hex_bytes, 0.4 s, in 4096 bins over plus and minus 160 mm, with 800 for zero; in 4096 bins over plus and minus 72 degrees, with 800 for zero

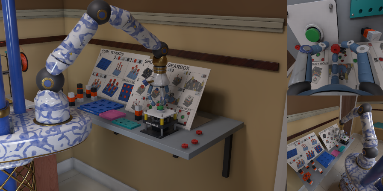R 76 474 1469, 0 100 0, -21 0 98, 37, tips 0 -27 147, 23 13 147, -23 13 146. Base. Camera 583, 0 28 96, 100 0 0

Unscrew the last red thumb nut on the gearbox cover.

8008008008007FFD40BC1800800800800800800800800800800800800
